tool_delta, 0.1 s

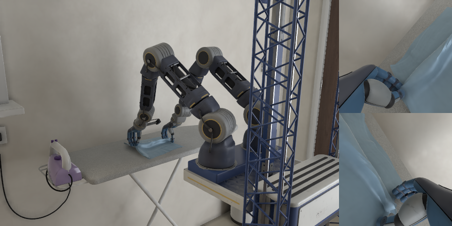R -10 602 1728, 2 100 5, -71 -3 71, 52, tips 13 7 105, 17 72 106, 4 72 105, -10 72 102. L -175 573 1574, 0 100 0, 68 0 -73, 0, tips 13 -36 102, 17 -48 104, 3 -46 105, -10 -44 102. Camera 1498, 0 25 97, 100 0 0

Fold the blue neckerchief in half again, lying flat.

R503501500500501504491t500508500i500496500m500498500r500497500 L500500500t501495498i500503499m500501499r500500500
